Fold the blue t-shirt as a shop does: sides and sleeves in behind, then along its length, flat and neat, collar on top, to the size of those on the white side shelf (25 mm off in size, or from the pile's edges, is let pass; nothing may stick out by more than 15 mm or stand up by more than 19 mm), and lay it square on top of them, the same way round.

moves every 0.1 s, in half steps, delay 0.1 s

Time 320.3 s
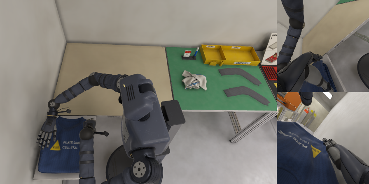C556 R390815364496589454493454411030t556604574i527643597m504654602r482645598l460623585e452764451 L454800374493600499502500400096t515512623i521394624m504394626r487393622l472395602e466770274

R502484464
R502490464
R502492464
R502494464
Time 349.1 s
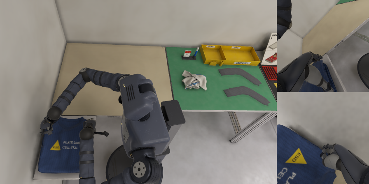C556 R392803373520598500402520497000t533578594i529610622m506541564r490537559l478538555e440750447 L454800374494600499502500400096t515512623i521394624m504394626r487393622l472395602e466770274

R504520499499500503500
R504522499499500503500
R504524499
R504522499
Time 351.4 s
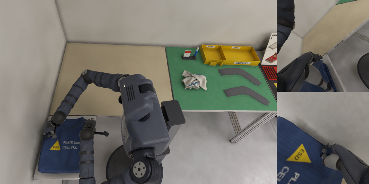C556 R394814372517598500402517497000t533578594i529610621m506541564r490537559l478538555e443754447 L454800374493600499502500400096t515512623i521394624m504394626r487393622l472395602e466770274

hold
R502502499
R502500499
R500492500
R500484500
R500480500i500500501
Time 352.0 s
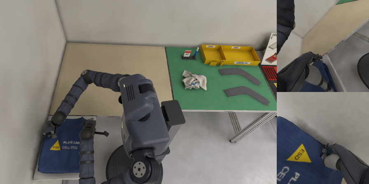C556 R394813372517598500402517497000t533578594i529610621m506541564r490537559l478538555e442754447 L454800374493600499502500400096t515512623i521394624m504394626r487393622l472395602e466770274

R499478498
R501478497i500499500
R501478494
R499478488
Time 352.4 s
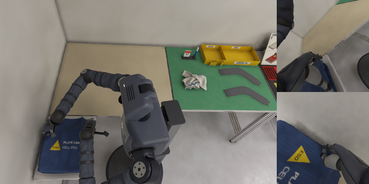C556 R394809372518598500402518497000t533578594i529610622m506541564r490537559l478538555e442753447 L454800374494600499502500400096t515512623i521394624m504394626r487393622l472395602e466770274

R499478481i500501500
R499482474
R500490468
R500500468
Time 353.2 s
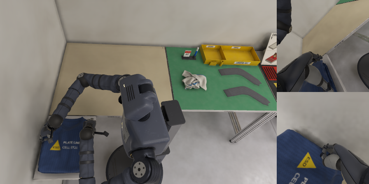C556 R393805362518598500402518497000t533578594i529610622m506541564r490537559l478538555e437753439 L454800374493600499502500400096t515512623i521394624m504394626r487393622l472395602e466770274

R502520496
R503520501
R503520501e501502502
R503520501
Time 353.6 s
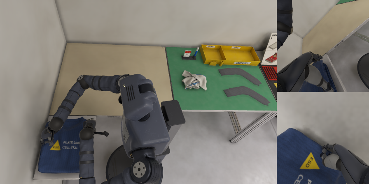C556 R394809360518598500402518497000t533578594i529610622m506541564r490537559l478538555e438756437 L454800374493600499502500400096t515512623i521394624m504394626r487393622l472395602e466770274

R503514501
R503508501
hold
hold
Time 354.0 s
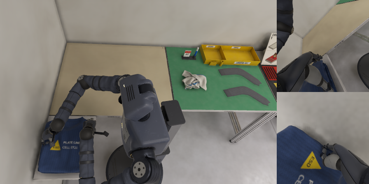C556 R394813360517598500402517497000t533578594i529610621m506541564r490537559l478538555e438756437 L454800374493600499502500400096t515512623i521394624m504394626r487393622l472395602e466770274

Ri499499500
hold
R500502500
R500504500
Ri500499500
hold
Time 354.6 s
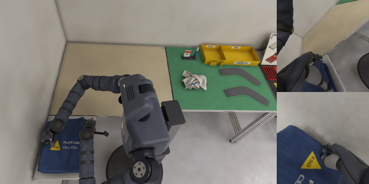C556 R394813360517598500402517497000t533578594i528610621m506541564r490537559l478538555e438756437 L454800374493600499502500400096t515512623i521394624m504394626r487393622l472395602e466770274

R500504500
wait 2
R502502499
hold
R500504500i500499501
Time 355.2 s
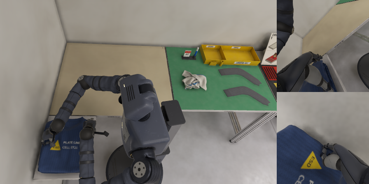C556 R394813360517598500402517497000t533578594i529610621m506541564r490537559l478538555e438757437 L454800374493600499502500400096t515512623i521394624m504394626r487393622l472395602e466770274

hold
hold
Ri500498501
R500500500
R500492500
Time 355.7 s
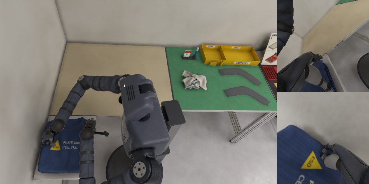C556 R394814360517599500402517497000t533578594i529610621m506541564r490537559l478538555e438757437 L455800374493600499502500400096t515512623i521394624m504394626r487393622l472395602e466770274

R500482500
R500476500
R500472500
R499472503502500499500i500501499
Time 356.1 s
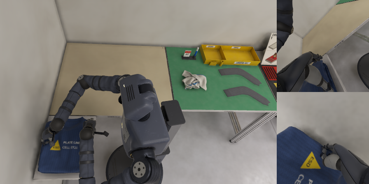C556 R394810360517598500402517497000t533578594i529609622m506541564r490537559l478538555e438756438 L454800374494600499502500400096t515512623i521394624m504394626r487393622l472395602e466770274

R499474506
R497478509501500497500
R495480518
R494480526501500497500
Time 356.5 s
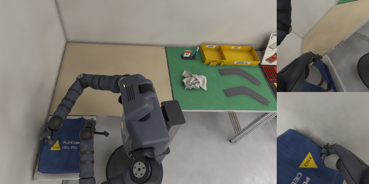C556 R394805361519598501402519497000t533578594i529610621m506541564r490537559l478538555e437753438 L454800374493600499502500400096t515512623i521394624m504394626r487393622l472395602e466770274

R494482531
R492486535499500498500
R494490533499500498500
R494494531
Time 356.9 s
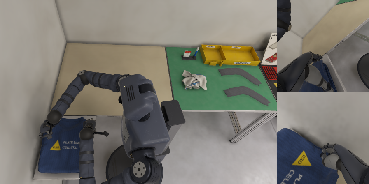C556 R393801368520598501402520497000t533578594i529610621m506541564r490537559l478538555e439751444 L454800374493600499502500400096t515512623i521394624m504394626r487393622l472395602e466770274

R495496525501500497500
R497498514
hold
hold
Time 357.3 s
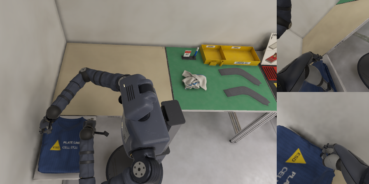C556 R392800373521598501402522498000t533578594i529610621m506541564r490537559l478538555e440749447 L454800374493600499502500400096t515512623i521394624m504394626r487393622l472395602e466770274

R498500501e498492501
R500496510
R499492520
R499492527501500497500
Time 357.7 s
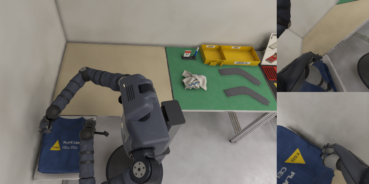C556 R391800374521598501402521498000t533578594i529610621m506541564r490537559l478538555e440748448 L454800374494600499502500400096t515512623i521394624m504394626r487393622l472395602e466770274

R497490534
R496488537501502497500
R497488538499500496500
R497486541499500496500
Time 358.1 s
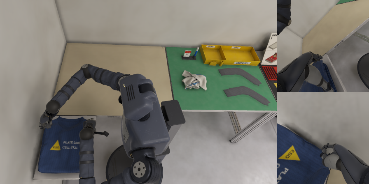C556 R391798381523597501403523498000t533578594i529610621m506541564r490537559l478538555e443746453 L454800374494600499502500400096t515512623i521394624m504394626r487393622l472395602e466770274

R497486541
R499488537501500497500
R498490533
R498490528501500497500
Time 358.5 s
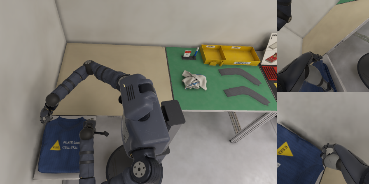C556 R390795390526597501403526498000t533578594i529610621m506541564r490537559l478538555e446744459 L454800374494600499502500400096t515512623i521394624m504394626r487393622l472395602e466770274

R497492524
R497494514499500498500
R501498504
hold
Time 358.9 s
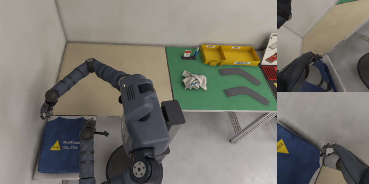C556 R390793395527596500404527498000t533578594i529610621m506541564r490537559l478538555e448742462 L454800374494600499502500400096t515512623i521394624m504394626r487393622l472395602e466770274

hold
R500504493501500502500 L501504512499500503500
R498508487 L499508523501500504500
R496510483499500503500 L497510531499500506500
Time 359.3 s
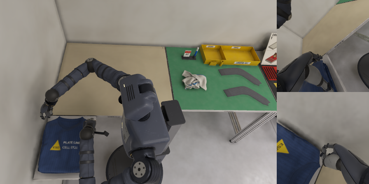C556 R390793395527596501404527498000t533578594i529610621m506541564r490537559l478538555e448742461 L454801375493600499502499400096t515512623i521394624m504394626r487393622l472395602e466770275

R495512479501500504500 L496510537500500507500
R494512477501500504500 L497512541501500509500
R495512475499500506500 L498514543501500509500
R495514475499500506500 L499516544501500509500
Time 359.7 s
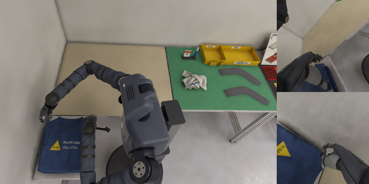C556 R389796390524597501403524498000t533578594i529610621m506541564r490537559l478538555e446744458 L453803383487599499502500400096t515512623i521394624m504394626r487393622l472395602e465771282

R495516475499500506500e489506484 L497516546500500510500
R493514473500500507500 L496514547500498510500
R493512473 L497516548501498509500
R496514473501500504500 L496516547501500509500
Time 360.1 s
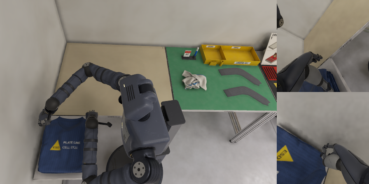C556 R387799385520598500402520498000t533578594i529610621m506541564r490537559l478538555e444746455 L452806393481598499502499400096t515512623i521394624m504394626r487393622l472395602e465773291

R496514476500500507500 L496514544500500510500
R496514476 L498512540501500509500
R495512479501500504500 L499512537500500507500e500496532
R495510482501500504500 L497510531500500507500
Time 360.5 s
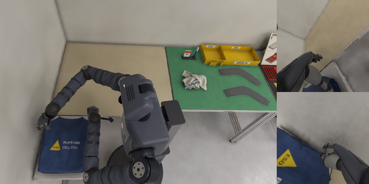C556 R386802379516599501401516498000t533578594i529610621m506541564r490537559l478538555e442749451 L451810403474597499503500400096t515512623i521394624m504394626r487393622l472395602e466774301

R497508485499500503500 L497508524502500506500
L499506513
L501500504
hold
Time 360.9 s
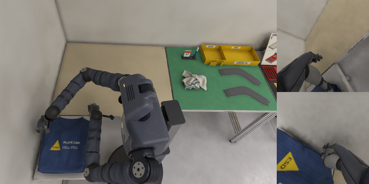C556 R385804376514599501401514498000t533578594i529610621m506541564r490537559l478538555e441750448 L450812408471596499503500400096t515512623i521394624m504394626r487393622l472395602e466773306

hold
R500502500 L500500500
R500506500 L500504500
R501508497 L500506500
R501510497 L500506500
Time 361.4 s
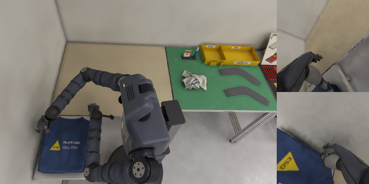C556 R385805376514599501401514498000t533578594i529610621m506541564r490537559l478538555e441750448 L450812409471596500503500400096t515512623i521394624m504394626r487393622l472395602e466774306

R500512500 L498506501
R500512500 L498506501
R499510498 L501506502
R501510497 L501506502
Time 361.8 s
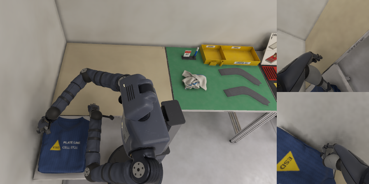C556 R385807376514599501401514498000t533578594i529610621m506541564r490537559l478538555e441751448 L450813409471596499503500400096t515512623i521394624m504394626r487393622l472395602e466774306

R502510499 L498504501
R500510500 L498504501499500503500
R500512500 L500506500
R502512499 L500506500
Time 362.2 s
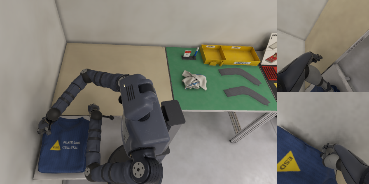C556 R385810376514599501401514498000t533578594i529610621m506541564r490537559l478538555e442752447 L450814409470595499503500400096t515512623i521394624m504394626r487393622l472395602e467774306

R501510497 L498506501
R499510498 L498506501
R499510498 L500506500
R499510498 L500506500
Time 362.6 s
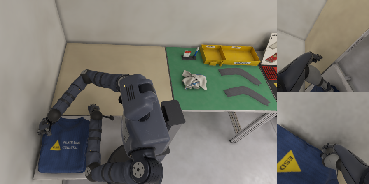C556 R385812375514599501401514498000t533578594i529610621m506541564r490537559l478538555e442754447 L450816409470595499503500400096t515512623i521394624m504394626r487393622l472395602e467775306

R502510499 L500506500
R502512499 L498506501
R501512497 L498506501
R499512498 L500506500
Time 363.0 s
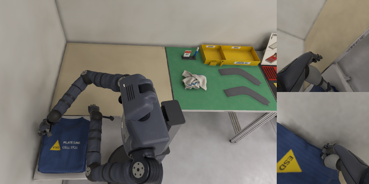C556 R385815375514599501401514498000t533578594i529610621m506541564r490537559l478538555e442755446 L449817410470595499503500400096t515512623i521394624m504394626r487393622l472395602e467775306

R500510500 L500506500
R500510500 L500508500
R500506500499500503500
R500502500
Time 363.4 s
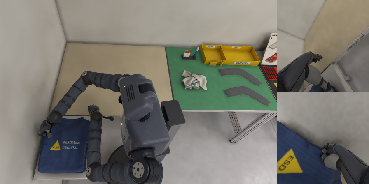C556 R385817375514599501401514498000t533578594i529610621m506541564r490537559l478538555e442756446 L449819410470595499503500400096t515512623i521394624m504394626r487393622l472395602e468775307

R500500500500500500500
hold
hold
R502498499499500498500 L498500501
R503496501499500496500
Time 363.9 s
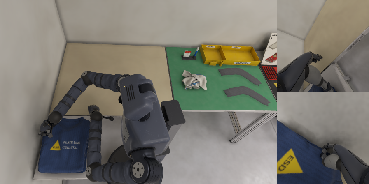C556 R385817375514599500401514498000t533578594i529610621m506541564r490537559l478538555e443756446 L449819410470595499503500400096t515512623i521394624m504394626r487393622l472395602e468776307

R501496502501500494500 L496498501
R502496499500500493500 L494498499499502503500
R503494498499500491500 L494498499
R504494499500500490500 L496500501500500500500
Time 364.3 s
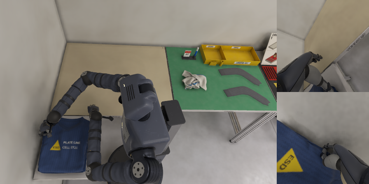C556 R385817375518598500402518498000t533578594i529610621m506541564r490537559l478538555e442756445 L448819410469595499502500400096t515512623i521394624m504394626r487393622l472395602e468775307

R503494501500498490500 L496500501
R503492501500498490500e491488497 L494498499
R504492499500500490500 L494498499
R504492499501502487500 L494498499
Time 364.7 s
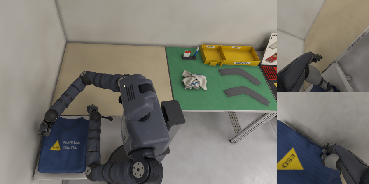C556 R386815375525597500403525497000t533578594i529610621m506541564r490537559l478538555e441754445 L447819410469595499502500400096t515512623i521394624m504394626r487393622l472395602e467775307

R504492499501500487500 L493498500
R502490499501500487500 L492498498
R503492501500500486500 L493498497
R503492501500500486500 L493500497
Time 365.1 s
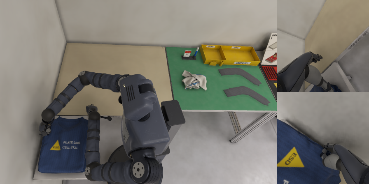C556 R387813375534594501406534498000t533578594i529610621m506541564r490537559l478538555e439753443 L446818410469595499502500400096t515512623i521394624m504394626r487393622l472395602e467774307

R504492499501500487500 L494500499
R504492499501500487500 L494498499
R504492499501500487500 L493498500
R504492499500500486500 L493498500
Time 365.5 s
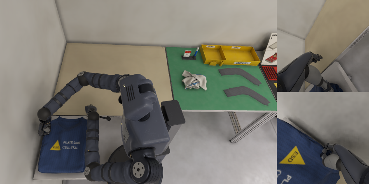C556 R389812375544590501410544498000t533578594i529610621m506541564r490537559l478538555e437752441 L444818409469595499502500400096t515512623i521394624m504394626r487393622l472395602e466774307

R504494499501500487500 L494498499t499500500
R504494499499500488500i500499501 L493500497
R504496499499500488500 L493500497
R503496501500500490500 L494498499
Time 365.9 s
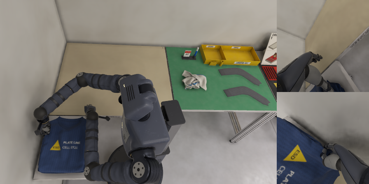C556 R390810375553585501416553498000t533578594i529611621m506541564r490537559l478538555e436751438 L443818409469595499502500400096t516512623i521394624m504394626r487393622l472395602e466773307

R503496501502500492500 L494500499
R503496501500500493500 L494500499
R502498499501500494500 Lt499500499
R502500499501500497500 Lt499501499
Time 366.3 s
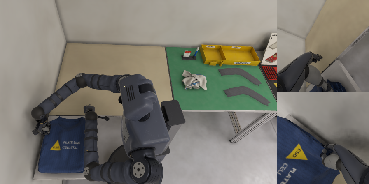C556 R391809375558581501419558498000t533578594i529610622m506541564r490537559l478538555e435751437 L442818409469595499502500400096t515512623i521394624m504394626r487393622l472395602e465773307

Lt499501500
Lt500500501
R500500500
Ri500500499
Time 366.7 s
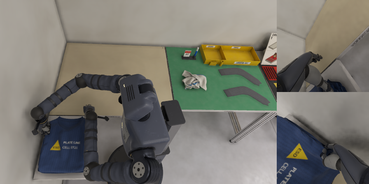C556 R391809375559581501419559498000t533578594i529610622m506541564r490537559l478538555e435751436 L442818409469595499502500400096t515513623i521394624m504394626r487393622l472395602e465773307

hold
R500502500501500504500 L503500501t501499500
R498504501500500507500 L506500501
R498506501500500510500i500500501 L508500502
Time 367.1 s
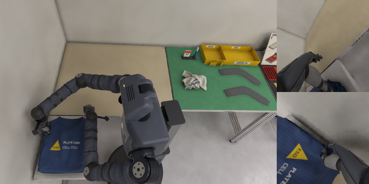C556 R391809375558582501418558498000t533578594i529610621m506541564r490537559l478538555e435751437 L442818409469595499502500400096t515513623i521394624m504394626r487393622l472395602e465773307

R497508499499500513500 L508500502
R496508501499500513500i500500501 L510500500
R496508501502500513500i500501500 L510500500
R496506501500500514500 L510500500
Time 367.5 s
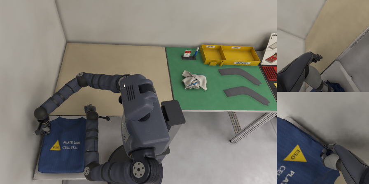C556 R390810375550586501414550497000t533578594i529609622m506541564r490537559l478538555e437751439 L444818409469595499502500400096t516512623i521394624m504394626r487393622l472395602e466774307

R496504501499500516500i500502499 L513498501
R493500500501500519500 L516498501
R493498500500500522500e506494515 L517498500
R494496499499500520500 L516498499
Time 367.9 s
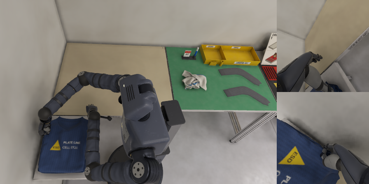C556 R388812375539592501408539498000t533578594i529610622m506541564r490537559l478538555e438752442 L447817410469595499502500400096t516512623i521394624m504394626r487393622l472395602e467774307

R496494501499500520500 L515496497
R498490504500500514500 L512492492499500496500
R500486507500500507500 L508488487500500493500
R500480510 L508482480502500492500
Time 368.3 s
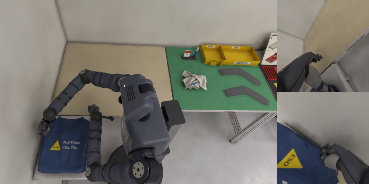C556 R386810376526597501403526497000t533578594i529610621m506541564r490537559l478538555e440751445 L450816409470595499502500400096t516512623i521394624m504394626r487393622l472395602e467775306

R501474512499500503500 L508476473502500492500
R502470513 L509474467500500493500
R503470515 L509474464499500491500
R503474518 L507476461500500490500
